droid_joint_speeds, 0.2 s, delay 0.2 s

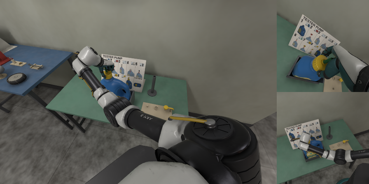R joints 52 -11 57 -40 -91 59, 643 -221 324, 0 0 -100, 52 -86 0, 52, tips 12 12 124, 24 80 126, 6 80 125, -10 43 56, -22 41 51. Torso joints 405. Base. Head -36 49. Camera 60 -49 804, 52 -39 -76, -59 -81 1

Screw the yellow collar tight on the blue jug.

[0.00, 0.00, -0.01, -0.01, -0.01, 0.02, 0.27, 0.005, -0.042, 0.000, 0.001, 0.046, 0.000, 0.003, 0.047, 0.001, 0.001, -0.002, 0.011, -0.003, -0.006, 0.002, 0.000, 0.000, 0.000, 0.00, 0.00, 0.00]
